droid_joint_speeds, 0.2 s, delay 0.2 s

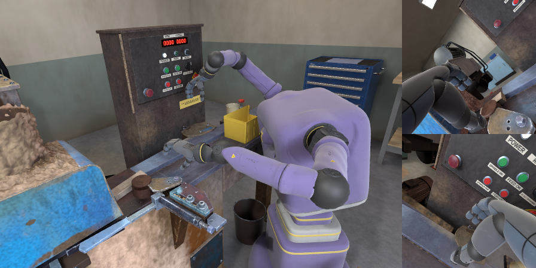R joints 146 22 -101 91 -87 102 -72, 551 -135 1157, 9 10 -99, 71 -70 -1, 66, tips 17 -1 106, 26 81 107, 7 81 107. L joints 120 68 -102 111 59 -21 40, 628 256 1055, 56 -30 -77, -67 39 -63, 63, tips 17 -1 105, 26 -79 106, 7 -79 106. Torso joints 227. Camera 529 1010 1496, 1 -91 -42, -100 2 -5

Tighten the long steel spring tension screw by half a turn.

[0.00, 0.00, 0.00, 0.00, 0.00, 0.00, 0.00, 0.20, 0.000, 0.000, 0.000, 0.000, 0.000, 0.000, 0.000, 0.000, 0.000, -0.46, 0.66, 0.21, 0.16, -0.08, 0.65, 0.46, 0.26, 0.002, -0.005, 0.001, 0.000, 0.000, 0.000, 0.000, 0.000, 0.000, 0.000]
